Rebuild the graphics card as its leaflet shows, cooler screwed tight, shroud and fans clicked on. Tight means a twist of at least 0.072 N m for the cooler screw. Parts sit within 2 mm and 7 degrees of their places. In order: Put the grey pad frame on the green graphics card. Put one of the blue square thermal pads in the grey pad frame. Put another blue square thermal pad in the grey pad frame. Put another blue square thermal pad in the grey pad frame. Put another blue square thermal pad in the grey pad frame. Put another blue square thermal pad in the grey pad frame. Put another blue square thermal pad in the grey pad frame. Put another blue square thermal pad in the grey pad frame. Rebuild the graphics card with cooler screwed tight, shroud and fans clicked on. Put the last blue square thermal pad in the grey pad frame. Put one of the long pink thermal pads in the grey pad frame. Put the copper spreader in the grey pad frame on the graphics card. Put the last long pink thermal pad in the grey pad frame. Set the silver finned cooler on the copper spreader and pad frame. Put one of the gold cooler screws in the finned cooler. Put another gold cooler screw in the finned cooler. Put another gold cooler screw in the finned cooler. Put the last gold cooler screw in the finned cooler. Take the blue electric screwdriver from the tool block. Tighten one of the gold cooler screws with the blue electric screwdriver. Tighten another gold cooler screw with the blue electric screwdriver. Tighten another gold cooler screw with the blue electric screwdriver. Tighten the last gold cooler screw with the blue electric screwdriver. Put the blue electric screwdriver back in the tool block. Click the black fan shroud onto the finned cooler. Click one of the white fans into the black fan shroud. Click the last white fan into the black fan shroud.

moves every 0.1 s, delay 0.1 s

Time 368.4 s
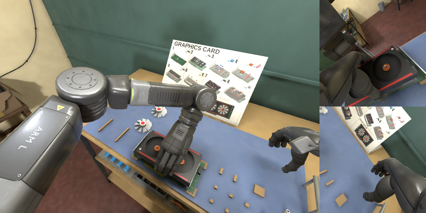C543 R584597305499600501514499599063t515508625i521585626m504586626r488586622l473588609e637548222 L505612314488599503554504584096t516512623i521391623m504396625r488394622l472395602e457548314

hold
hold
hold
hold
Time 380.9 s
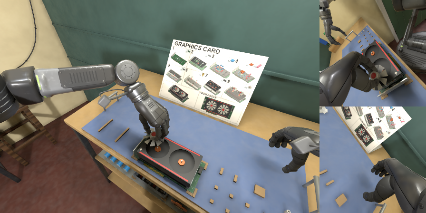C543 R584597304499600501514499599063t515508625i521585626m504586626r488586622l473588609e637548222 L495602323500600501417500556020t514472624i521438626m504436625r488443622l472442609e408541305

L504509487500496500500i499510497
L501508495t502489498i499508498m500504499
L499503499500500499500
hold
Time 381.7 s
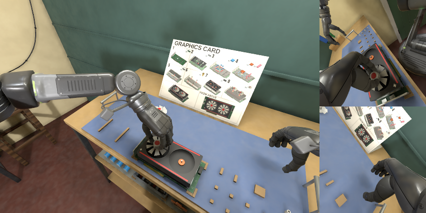C543 R584597304499600501514499599063t515508625i521585626m504586626r488586622l473588609e637548222 L496605319500600500415500553021t515473625i521438626m504436625r488443622l472442609e408542305

L499501498500501500500
L499502498
L499503499
L499504499
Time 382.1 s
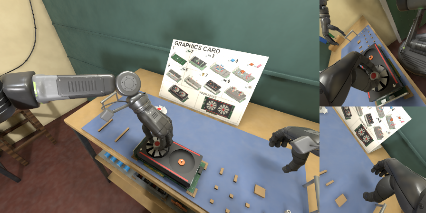C543 R584597304499600501514499599063t515508625i521585626m504586626r488586622l473588609e637548222 L496606319500600500416500554021t515473625i521438626m504436625r488443622l472442609e408543305

L499505499
L499505499
L499506499
L499505500
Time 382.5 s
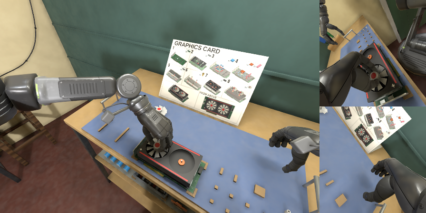C543 R584597304499600501514499599063t515508625i521585626m504586626r488586622l473588609e637548222 L496608319500600500416500554021t515473625i521438626m504436625r488443622l472442609e408544306

L499504499
hold
Lt500487497i500509497
Lt500485496i500510497
Lt501484496m501505498
hold
L499499499
L498496499
L498495499
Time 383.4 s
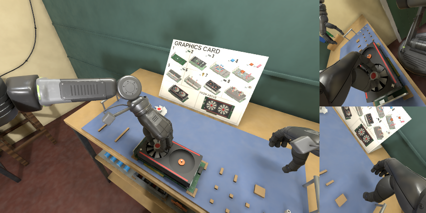C543 R584597304499600501514499599063t515508625i521585626m504586626r488586622l473588609e637548222 L496608319500600500416500554020t514473624i521438626m504436625r488443622l472442609e408544306

hold
L499496499
hold
hold
L499499499
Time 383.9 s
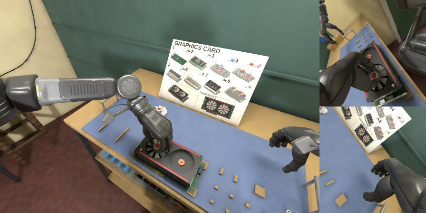C543 R584597304499600501514499599063t515508625i521585626m504586626r488586622l473588609e637548221 L496608319500600500416500554020t514472624i521438626m504436626r488443622l472442609e408544305

hold
hold
hold
L499499499
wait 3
Lt501486497
Lt500493499i499505499m500503499
Lt500500499i500499500m500499500
Lt500501500r500499500l500499500
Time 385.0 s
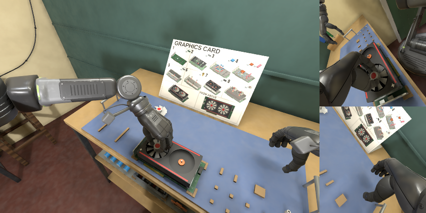C543 R584597304499600501514499599063t515508625i521585626m504586626r488586622l473588609e637548222 L496608319500600500416500554023t514474625i521437626m504435626r488443622l472442609e408545306

Lt500501500i500498500m500498500r500498500l500498500
Lt500502500i500498500m500498500r500497500l500497500
Lt500503500i500497500m500497500r500496500l500496500
Lt501507499i500490499m500492499r500488500l500490501
Lt501505500m500494500r500490500l500489501
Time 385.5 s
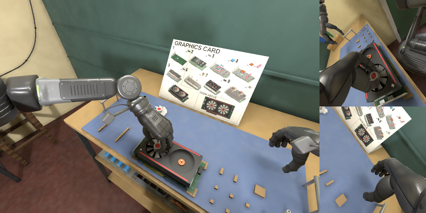C543 R584597304499600501514499599063t515508625i521585626m504586626r488586622l473588609e637548222 L496608319500600500416500554028t514477625i521434626m504432626r488440622l472438609e408545306

Lt501502500i500494499m500496500r500490500l500490500
Lr500494500l500493499
L499497499
L499493499
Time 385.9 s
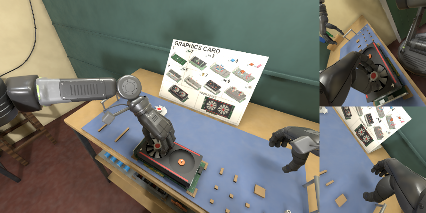C543 R584597304499600501514499599063t515508625i521585626m504586626r488586622l473588609e637548222 L496608319500600500416500554038t515480625i521426625m504427626r488427622l472425609e408545306

L499489499
L499488499
L499491499
L499495499
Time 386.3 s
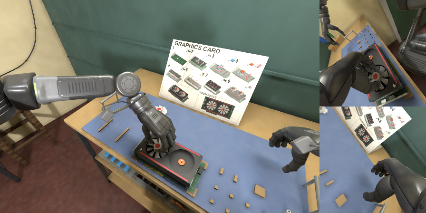C543 R584597304499600501514499599063t515508625i521585626m504586626r488586622l473588609e637548222 L496605319500600501416500554038t515480625i521426625m504427626r488427622l472424609e407543305

hold
hold
hold
L500496500500499500500
L500493503500498500500t500502500i500498500m500498500r500497500l500498500
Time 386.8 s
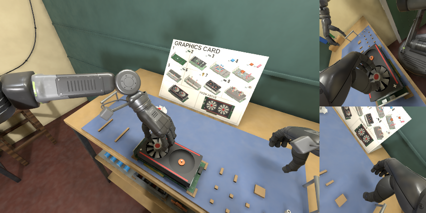C543 R584597304499600501514499599063t515508625i521585626m504586626r488586622l473588609e637548222 L496604319500600500416500554038t515480625i521426625m504427626r488427622l472424609e408543305

L500491512500495500500t500503500m500497500l500497500
L500493523500491500500
L500495536500486500500r500499500e505497502
L500498546500482500500e509497504
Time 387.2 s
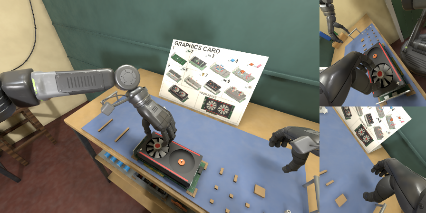C543 R584597304499600501514499599063t515508625i521585626m504586626r488586622l473588609e637548222 L497601326500600500411500546043t515482625i521424625m504424626r488424622l472421609e409542306

L501498554500479500500e514497506
L501499558501478500500
L502498559501477500500
L501499559501477500500
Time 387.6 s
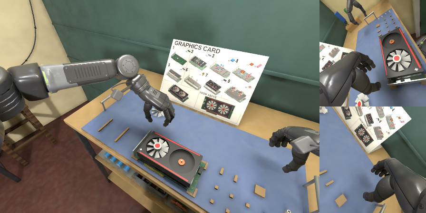C543 R584597304499600501514499599063t515508625i521585626m504586626r488586622l473588609e637548222 L498601351500600500401500515043t515482625i521424625m504424626r488424622l472421609e415542308

L501502559501477500500e526505509
L500508556501478500500e529506509
L499518545501480500500e525510508
L499527531501484500500
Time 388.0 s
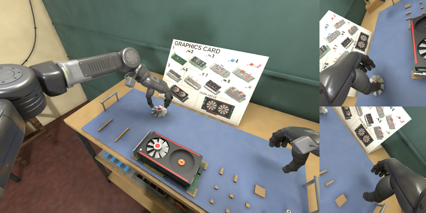C543 R584597304499600501514499599063t515508625i521585626m504586626r488586622l473588609e637548221 L498604373500600499401500486043t515482625i521424625m504424626r488424622l472421609e426545312

L499528515501490500500
L499521505
L499511500
hold
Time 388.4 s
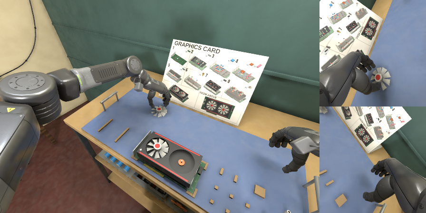C543 R584597304499600501514499599063t515508625i521585626m504586626r488586622l473588609e637548221 L498613377500600500403500477043t515482625i521424625m504424626r488424622l472421609e428550313

hold
hold
L500506500500498500500
L500512500500497500500
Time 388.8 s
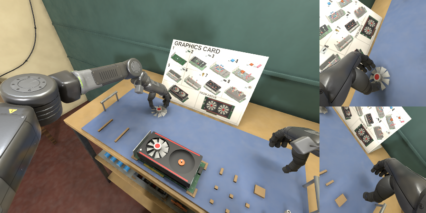C543 R584597304499600501514499599063t515508625i521585626m504586626r488586622l473588609e637548221 L498615377500600500403500476043t515482625i521424625m504424626r488424622l472421609e428551313

L499513499500497500500
L499508499
L499505499
L500503500
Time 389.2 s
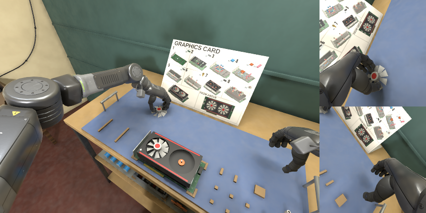C543 R584597304499600501514499599063t515508625i521585626m504586626r488586622l473588609e637548221 L498619377500600500404500474043t515482625i521424625m504424626r488424622l472421609e428553313

L499501500
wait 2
Lt500494500i500505500m500505500r500505500l500506500
hold
Li500505500m500505500r500505500l500506500
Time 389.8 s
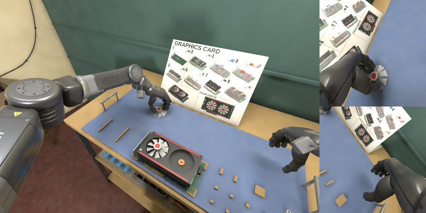C543 R584597304499600501514499599063t515508625i521585626m504586626r488586622l473588609e637548222 L498619377500600500404500474039t515481625i521427625m504426626r488426622l472424609e428553313

Lt500495500i500505500m500506500r500505500l500506500
Lt500495500i500505500m500505500r500505500l500505500
Lt500495500i500505500m500506500r500505500l500505500
Lt500494500i500505500m500506500r500505500l500505500
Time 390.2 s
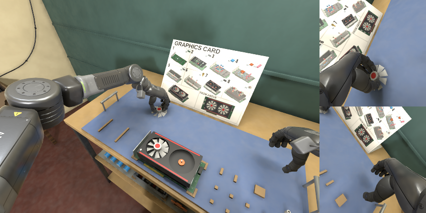C543 R584597304499600501514499599063t515508625i521585626m504586626r488586622l473588609e637548222 L498619377499600500404500474027t515476625i521434625m504434626r488433622l472432609e428553313

Lt500494500i500505500m500506500r500505500l500505500
Lt499497499i500505500m500500499r500505500l500505500
L499500499t499499499i500505500r500505500l500505500
Lt500493499i499502500m500503499r500506500l500504500
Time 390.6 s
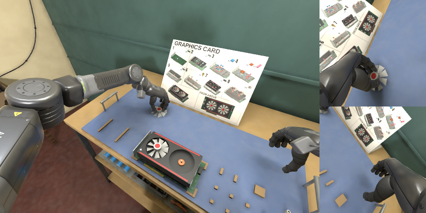C543 R584597304499600501514499599063t515508625i521585626m504586626r488586622l473588609e637548222 L498619377500600500403500474022t515474625i521438626m504435626r488438622l472437609e428553313

Lt501488497i499503498m500506499r500504500l500503500
Lt501485497i499505498
Lt501484496i500506498
L499498499t501487497
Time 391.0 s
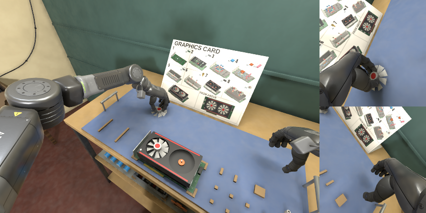C543 R584597304499600501514499599063t515508625i521585626m504586626r488586622l473588609e637548222 L498619377500600500403500474020t515472625i521438625m504436626r488443622l472441609e428553313

L499497499t501486496m500506498
L499494499t500488497
L499490499i499505498
L499487499t500489497e500491500
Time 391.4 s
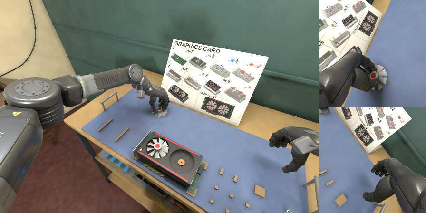C543 R584597304499600501514499599063t515508625i521585626m504586626r488586622l473588609e637548221 L498618377500600500403500474020t516472625i521438626m504436626r488443622l472441609e428552313

L499487499
L500490499
L500494499
hold
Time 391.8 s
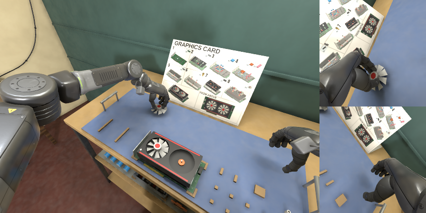C543 R584597304499600501514499599063t515508625i521585626m504586626r488586622l473588609e637548221 L498614377500600500404500474020t516472625i521437625m503436626r488443622l472441609e428550313

hold
L499493499
L499485497
L501475492500501500500
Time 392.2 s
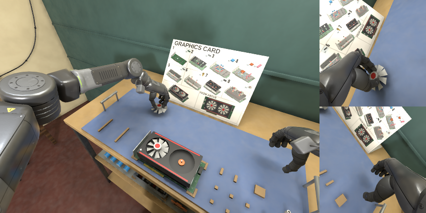C543 R584597304499600501514499599063t515508625i521585626m504586626r488586622l473588609e637548221 L498610376500600500403500474020t516472625i521437625m503436626r488443622l472441609e427548312

L503470483500502500500
L508471467500503500500e484473493
L511479453500504500500e479473490
L514488443500504500500e480474489
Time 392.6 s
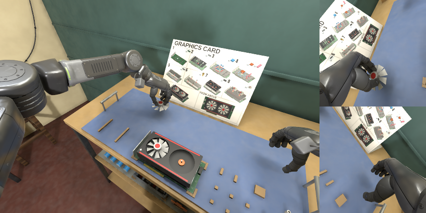C543 R584597304499600501514499599063t515508625i521585626m504586626r488586622l473588609e637548221 L502601363499600501402500478020t516472625i521438625m503436626r488443622l472441609e421539310

L514495440500504500500t499487496i500507498m501507497e484478490
L515499439499504500500t499485496m501508497e489479491
L515500440499504499500i500508498e494480493
L516500439499505500500i500507498e500478493
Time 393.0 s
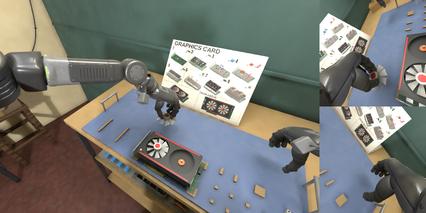C543 R584597304499600501514499599063t515508625i521585626m504586626r488586622l473588609e637548222 L508600342500600501402500483020t515472624i521438625m504436626r488443622l472441609e416530306

L515499440500505500500e506474493
L515499439500504500500
L514500441499504499500
L512502449499504500500
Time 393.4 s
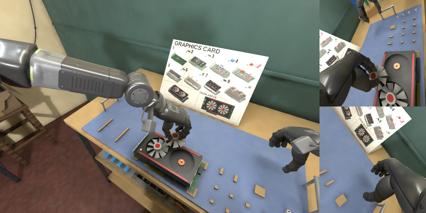C543 R584597304499600501514499599063t515508625i521585626m504586626r488586622l473588609e637548222 L514601319500600501401500488020t515472625i521438625m504436626r488443622l472441609e420519304

L509505459499503500500e522475494
L505508475t500489497i499504499m500507497e518485497
L502510488e511497501
L500507497e504504503
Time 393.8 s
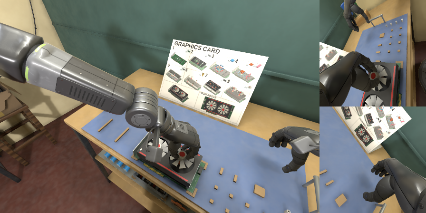C543 R584597304499600501514499599063t515508625i521585626m504586626r488586622l473588609e637548222 L517604307500600500400500491020t515472625i521438625m504436626r488443622l472441609e426513302

Le500503502
hold
L499499499
hold
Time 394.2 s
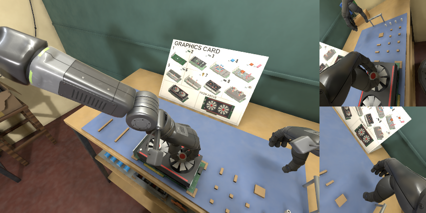C543 R584597304499600501514499599063t515508625i521585626m504586626r488586622l473588609e637548222 L517605307500600500400500491020t515472624i521438625m504436626r488443622l472441609e427514303

hold
L498500499501501500500e498502501
L498501499e497505502
L498502498e498508503
L499503499e498507503
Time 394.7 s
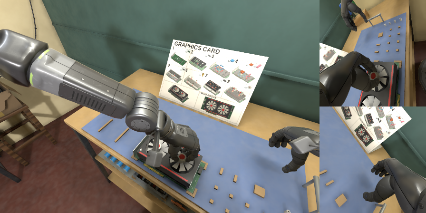C543 R584597304499600501514499599063t515508625i521585626m504586626r488586622l473588609e637548222 L517605307500600501400500492020t515472624i521438625m504436626r488443622l472441609e426515304

L499504499e497509504
L499505500e496512505
L499504499e497510504
L499505499e500507503
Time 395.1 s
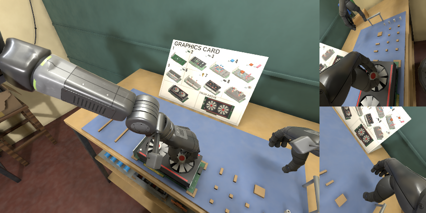C543 R584597304499600501514499599063t515508625i521585626m504586626r488586622l473588609e637548222 L517608307500600501400500492020t515472624i521438625m504436625r488443622l472441609e425519305

L499505499e501504502
L499504499e501504502
hold
Lt500487497i500506498m501508497
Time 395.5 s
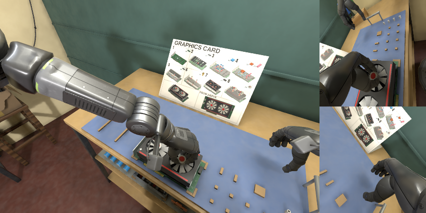C543 R584597304499600501514499599063t515508625i521585626m504586626r488586622l473588609e637548222 L517609307500600501400500492020t515472624i521438625m504436625r488443622l472441609e425521306

Lt500486497
Lt500485496i500507498
hold
L498499500
L499496500m500509497
L499495500
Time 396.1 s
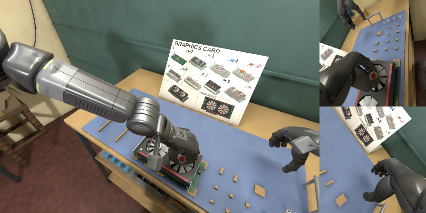C543 R584597304499600501514499599063t515508625i521585626m504586626r488586622l473588609e637548222 L517608307499600500400499492020t515472624i521438625m504436626r488443622l472441609e424521306

hold
hold
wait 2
L499499499
hold
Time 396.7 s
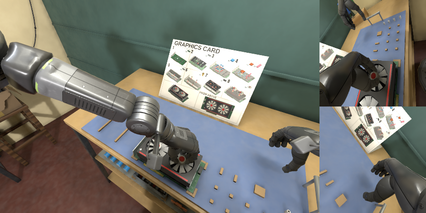C543 R584597304499600501514499599063t515508625i521585626m504586626r488586622l473588609e637548222 L517608307500600501400500492020t515472624i521438625m503436626r488443622l472441609e424521305

hold
hold
L499499499
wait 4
Lt500493499i500503499m501505498
Lt500499500i500500501m500501500
Lt500501500i500499500m500499500r500499500l500499500
Lt500501500i500498500m500498500r500498500l500498500
Lt500502499i500498499m500498499r500497500l500497500
Lt500502500i500497500m500497500r500496500l500496500
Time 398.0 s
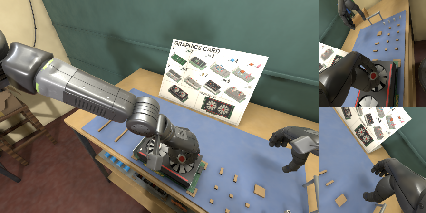C543 R584597304499600501514499599063t515508625i521585626m504586626r488586622l473588609e637548222 L517608307500600501400500492024t515474625i521436625m503434626r488441622l472439609e424521306

Lt500507500i500491500m500492500r500491500l500491500
Lt500505500m500493500r500486500l500489501
Lr500490500l500489500
Lr500493500l500493500
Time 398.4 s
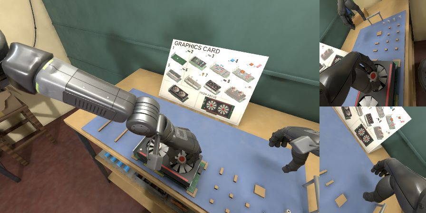C543 R584597304499600501514499599063t515508625i521585626m504586626r488586622l473588609e637548222 L517608307500600501400500492038t515480624i521427625m503426626r488428622l473427609e424521306

Lm501500500
hold
L499497499
L499493499
L499489499
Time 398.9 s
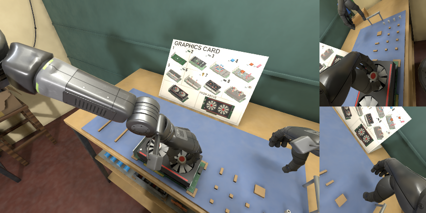C543 R584597304499600501514499599063t515508625i521585626m504586626r488586622l473588609e637548222 L517608307500600500400500492038t515480624i521427625m504426626r488426622l473424609e424520305

L499488500
L499490500
hold
L499498499
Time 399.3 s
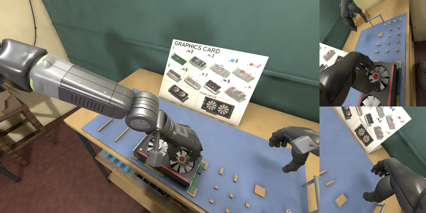C543 R584597304499600501514499599063t515508625i521585626m504586626r488586622l473588609e637548222 L517604307500600501400500492038t515480624i521427625m504426626r488426622l473424609e423519305

hold
hold
L499495499
L498490500
L494482501
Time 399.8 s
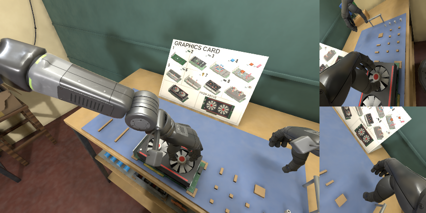C543 R584597304499600501514499599063t515508625i521585626m504586626r488586622l473588609e637548222 L517603307500600501400500492038t515480624i521427625m504426626r488426622l473424609e422519304

L486476502
L471476506e464501486
L456481510e452508481
L445489512e444515476
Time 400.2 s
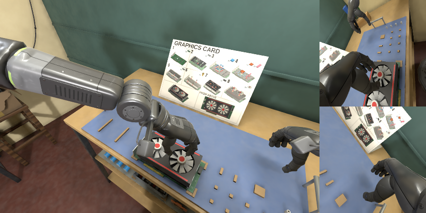C543 R584597304499600501514499599063t515508625i521585626m504586626r488586622l473588609e637548222 L507594309500600501400500492038t515480624i521427625m504426626r488426622l473424609e409520299

L441495512
L439499513
L438500513500499500500
L438500513500493500500e456523461
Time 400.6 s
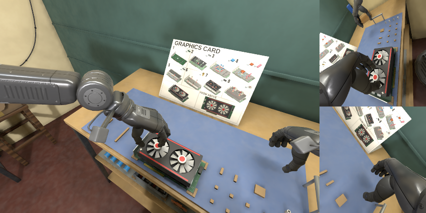C543 R584597304499600501514499599063t515508625i521585626m504586626r488586622l473588609e637548222 L487593314500600501400500492038t515480624i521427625m504426626r488426622l473424609e387530287

L438500513500486501500e461517457
L439500514499481501500
L440500514499478501500
L443499514500478501500
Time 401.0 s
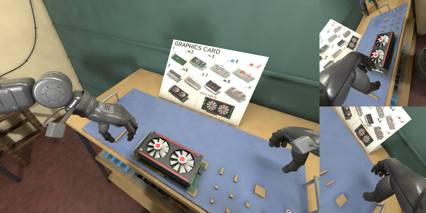C543 R584597305499600501514499599063t515508625i521585626m504586626r488586622l473588609e637548222 L460594320500600500405500469038t515480624i521427625m504426626r488426622l473424609e373539269

L449500512500480501500
L462506509500484501500
L475510506500489500500
L488508503
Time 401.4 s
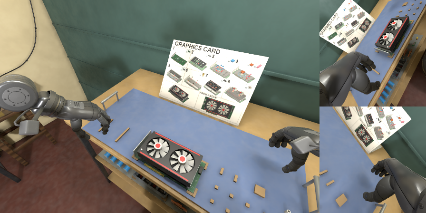C543 R584597305499600501514499599063t515508625i521585626m504586626r488586622l473588609e637548222 L445595324500600500414500449038t515480624i521427625m504426626r488426622l473424609e367547258

L496504501500498501500
hold
hold
hold
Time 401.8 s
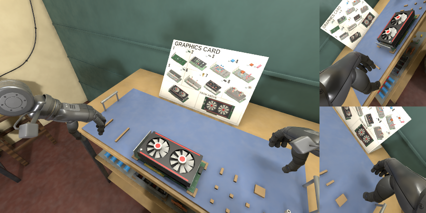C543 R584597305499600501514499599063t515508625i521585626m504586626r488586622l473588609e637548222 L442597324500600500415500447038t515480624i521427625m504426626r488426622l473424609e367547257

hold
hold
L501499500
hold
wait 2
